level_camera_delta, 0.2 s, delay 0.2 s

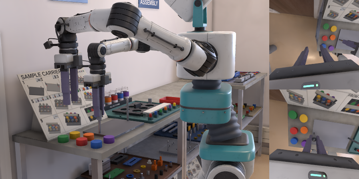R -153 346 1434, 0 100 0, 51 0 86, 19. L -232 249 1239, 0 100 0, 27 0 96, 53. Base. Camera 446, 0 17 99, 100 2 0

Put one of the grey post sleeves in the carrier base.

R500546501500500500482 L500500500500500500500 B500500500
